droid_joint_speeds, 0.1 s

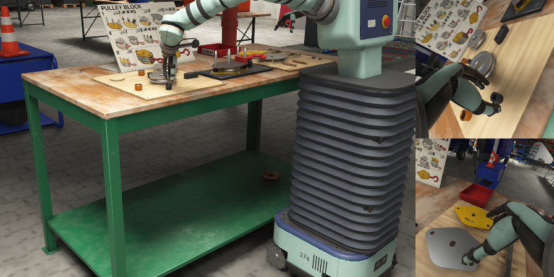R joints 41 62 -23 121 83 -77 87, 499 -173 995, 0 53 -85, 100 0 0, 59, tips 13 -9 103, 13 89 104, 5 36 62. L joints 119 120 -147 83 164 -49 -64, 347 616 907, 0 1 -100, -92 39 0, 42, tips 13 -10 105, 18 -64 105, 3 -65 105. Torso joints 233. Base. Camera -876 1520 1248, 70 -62 -35, -66 -75 1

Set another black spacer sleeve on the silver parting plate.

[0.00, 0.00, 0.00, 0.00, 0.00, 0.00, 0.00, 0.27, 0.000, 0.000, 0.000, 0.000, 0.000, 0.000, 0.000, 0.000, 0.000, -0.02, 0.01, 0.03, 0.04, -0.04, 0.03, 0.03, 0.58, 0.001, -0.063, -0.006, 0.000, 0.051, -0.001, 0.000, 0.019, -0.002, 0.000, 0.000, 0.000, 0.00]
